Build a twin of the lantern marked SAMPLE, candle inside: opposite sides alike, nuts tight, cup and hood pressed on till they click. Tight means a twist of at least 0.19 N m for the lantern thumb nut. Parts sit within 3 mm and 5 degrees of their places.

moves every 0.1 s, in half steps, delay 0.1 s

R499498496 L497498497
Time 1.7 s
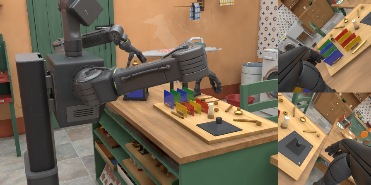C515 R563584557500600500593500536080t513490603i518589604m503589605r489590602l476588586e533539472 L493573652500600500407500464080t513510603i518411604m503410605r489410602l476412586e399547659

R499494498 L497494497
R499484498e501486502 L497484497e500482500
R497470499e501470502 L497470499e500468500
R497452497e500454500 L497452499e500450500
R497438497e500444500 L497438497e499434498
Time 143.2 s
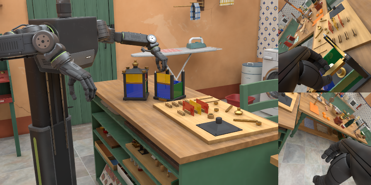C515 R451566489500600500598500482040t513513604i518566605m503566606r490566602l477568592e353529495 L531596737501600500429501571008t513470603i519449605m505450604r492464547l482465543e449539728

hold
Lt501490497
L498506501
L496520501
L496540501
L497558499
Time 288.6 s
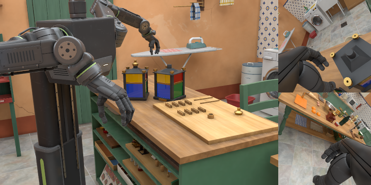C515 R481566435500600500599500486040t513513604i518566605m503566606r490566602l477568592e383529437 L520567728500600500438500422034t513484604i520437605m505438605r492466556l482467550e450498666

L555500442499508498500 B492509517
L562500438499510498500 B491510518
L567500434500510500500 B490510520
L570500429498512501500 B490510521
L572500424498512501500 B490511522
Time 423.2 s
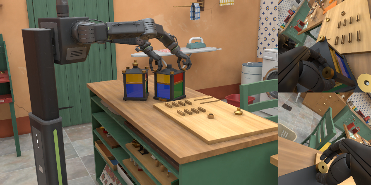C515 R566593730500600499599501515026t511520604i520559605m506559605r492533552l482533548e509526662 L521593727498600501405498530026t514480604i519441605m506441605r491466553l482467548e430541762

R495496497502368499500t500499500r500500501l500500501 L499496498499368496500
R496496499502370499500t502503501i500496500m500496501r499500503l500499503 L500496500501370496500t498496500i500504500m500506500r500500502l500500502
R500496500504374499500 L498496501501372496500m500506500
R502494499504378499500i500496500m500495500 L497496499501376497500t499496500i500504500m500506500
R498496501506406498500t500504500i500501500m500501499 L496496499501406497500t499500500i501500500m500501500e536498423
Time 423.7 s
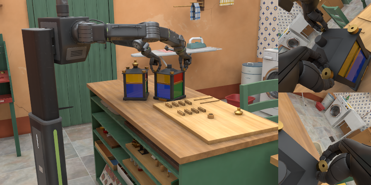C515 R565593730499600497557503582021t513523604i520557605m506556606r491533555l482532550e511529652 L521593727500600499412499452021t512478604i519444605m506444606r492466555l482467550e434541756

R496496499506446498500t500503499i500499500m500498499 Lt501495499i500501500m499502499
R494498500504506499500t500508498i500497499m500496499r500501499l500501498 L494498500502506499500t502490498i500503499m499505498r500500498l500500498
R494498502502560499500t501511497i500494499m499494499r500500497l501500498 L496500501501558502500i499504499l501500498
R494498502500598500500t500508498i500497499m499496499l501500498e505446490 L496500501501596502500t502494498i500502499m500503498r500500497
R494496500502616499500t501508498i499497499r500500498l501500498 L496498501500616500500t501494498i499503499m500503498l501500498e466500570
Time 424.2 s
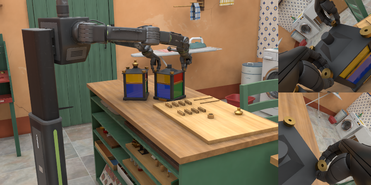C515 R566593729500600499547501588018t512523604i520555605m505554605r491533554l482533549e510534652 L521593727500600500419500441018t513477604i520445605m505446605r492466554l482467548e437541750

R494496500502622499500t502510497i499497499r500500498l501500498 L496498499500624500500t500492498r500500498
R496496501501628497500t503511497i499496499m500495498r500500498l500500498 L496498501497630499500t500491498i499504499m500504499r500500498l500500498
R498496501501634496500r500500498l500500498e479488591 L496498501497634499500t500490498i500505499m501505499r500500498l500500498
R498496501499638496500t502505499i500498500m500497499r500500499l500500499 L499496503497636499500t500495498i500503499m500503499r500500499l500500499
R498496501499640496500t500501500i500499500m500500501r500500501l500500501 L499496503497638497500t500501500i500501500m500501500r500500501l500500501
